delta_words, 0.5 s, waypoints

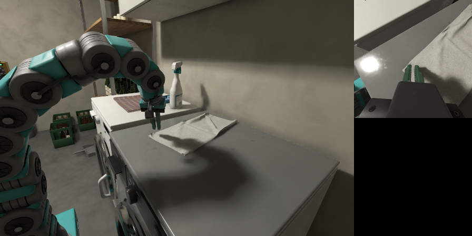R -76 264 579, 2 89 45, 100 1 -7, 8. Camera 1155, 1 37 93, 100 -2 0

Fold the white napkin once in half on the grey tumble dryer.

R right 1 down 21 near 3 tipnear 1 ccw 2 tipleft 1 open 1
